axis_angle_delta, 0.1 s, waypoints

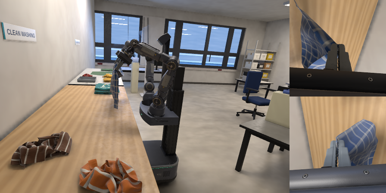R 424 -199 1171, 56 -11 -82, -83 -4 -56, 3. L 424 205 1169, 55 -11 -82, 83 3 55, 2. Base. Camera 478 1474 1318, -21 -94 -28, -98 20 7

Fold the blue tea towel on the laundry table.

right position: 0.0 -0.7 -0.3; rotation: 0.91 0.35 0.22 2.3; gripper: 0.1
left position: 0.1 1.2 0.1; rotation: -0.75 -0.36 -0.56 0.6; gripper: 0.0
base: 0.0 0.0 0.0
